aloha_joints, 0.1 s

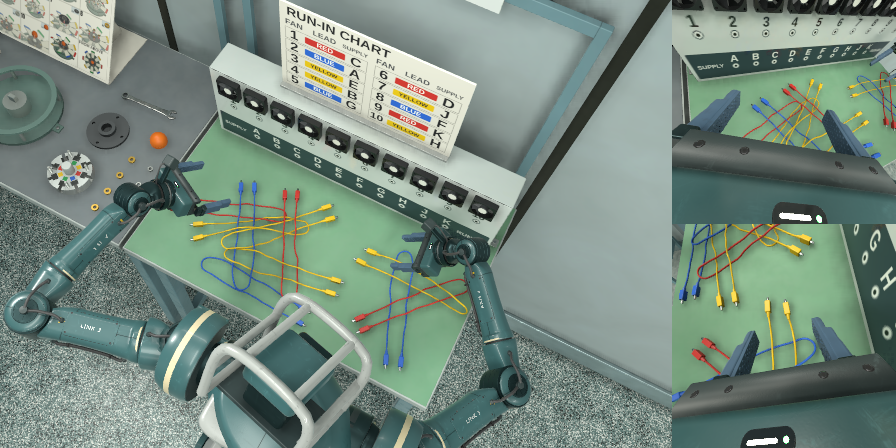R joints 69 32 -64 79 -74 73 -56, 530 -46 86, -6 71 -70, 100 9 0, 71. L joints 79 111 -74 120 -60 39 -28, 416 412 211, 75 -39 -53, -46 -89 0, 110. Torso joints 355. Base. Camera -140 -139 1593, 40 16 -90, 46 -88 4
[1.377, 1.934, -1.289, 2.096, -1.048, 0.677, -0.491, 1.00, 1.201, 0.550, -1.125, 1.377, -1.290, 1.267, -0.978, 0.65, 0.355, 0.000, 0.000, 0.000]

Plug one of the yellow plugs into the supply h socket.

[1.377, 1.935, -1.289, 2.097, -1.048, 0.677, -0.491, 1.00, 1.175, 0.542, -1.133, 1.359, -1.304, 1.242, -0.999, 0.29, 0.355, 0.000, 0.000, 0.000]
